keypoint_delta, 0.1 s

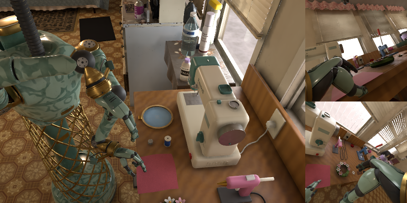R -75 493 400, 0 100 0, 77 0 -64, 81, tips 13 -10 103, 18 89 104, 3 90 105. L -37 790 425, 55 61 -58, -74 67 1, 29, tips 13 -11 105, 13 -68 106, 5 -37 63. Camera 808, 1 70 71, 100 -2 0

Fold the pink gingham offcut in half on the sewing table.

R500500500 L496501484512512527513513531t499500500i499500500m500500500
